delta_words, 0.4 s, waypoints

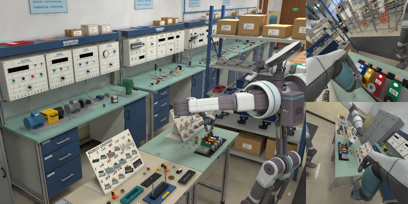R 882 785 2517, 0 100 0, -93 0 -36, 22, tips 24 29 133, 25 88 135, 9 54 92. L 472 1033 2197, 0 100 -1, -91 0 -42, 10, tips 22 -36 153, 24 -75 155, 9 -56 79. Base. Camera 1169, 0 34 94, 100 0 0

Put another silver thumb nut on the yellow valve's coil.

R right 0 open 1t500500500i500500500m500499500 L right 2 down 7 away 3 tipaway 1 tipright 1 close 10t501482495i503518494m500500500 B500500500
